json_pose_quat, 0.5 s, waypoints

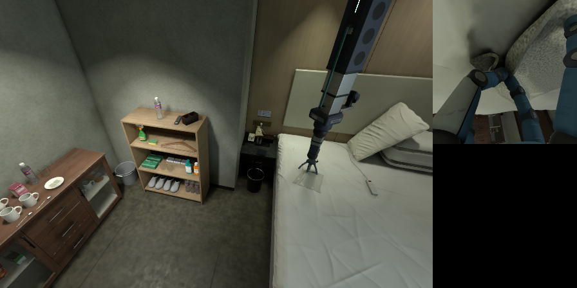R 215 134 17, -34 -22 -91, -63 -67 40, 0, tips 0 -5 147, 95 0 143, 0 10 148, -90 0 145. Base. Camera -1277 -935 1529, 29 75 -60, 93 -37 0
{"arm": {"position": [0.215, 0.134, 0.017], "rotation": [0.172, 0.906, -0.368, -0.120], "gripper": 0.000, "thumb": [0.000, -0.005, 0.147], "index": [0.095, 0.000, 0.143], "middle": [0.000, 0.010, 0.148], "ring": [-0.090, 0.000, 0.145]}, "base": [0.000, 0.000, 0.000]}

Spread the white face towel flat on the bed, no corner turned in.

{"arm": {"position": [0.229, 0.138, 0.044], "rotation": [0.114, 0.916, -0.375, -0.086], "thumb": [0.000, 0.023, 0.126], "index": [0.091, 0.000, 0.145], "middle": [0.000, -0.031, 0.114]}}
